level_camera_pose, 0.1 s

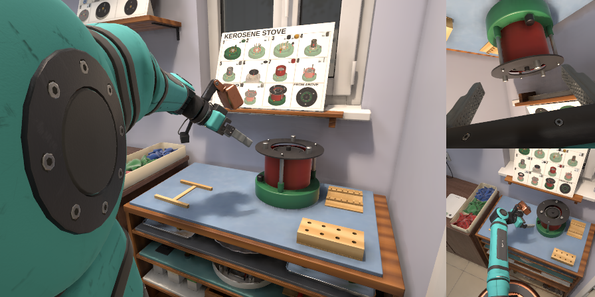R 35 197 717, 71 61 34, -43 0 90, 110. Camera 449, -1 31 95, 100 3 0
R509549429571561534457500590110

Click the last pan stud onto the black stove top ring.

done
